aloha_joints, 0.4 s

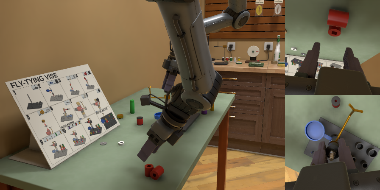R joints -8 48 -36 121 -40 -55 65, 303 -190 161, 30 17 -94, 49 -87 0, 25. L joints 34 55 -123 106 40 -40 -112, 264 248 75, 55 -13 -82, 23 97 0, 48. Torso joints 704. Base. Camera 58 954 424, 29 -93 -24, -96 -29 -3
[0.593, 0.952, -2.152, 1.844, 0.691, -0.705, -1.962, 0.51, -0.143, 0.833, -0.628, 2.105, -0.691, -0.953, 1.126, 0.26, 0.704, 0.000, 0.000, 0.000]

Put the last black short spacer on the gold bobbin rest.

[0.593, 0.952, -2.152, 1.844, 0.691, -0.705, -1.962, 0.51, -0.147, 0.829, -0.647, 2.079, -0.635, -0.942, 1.079, 0.00, 0.704, 0.000, 0.000, 0.000]
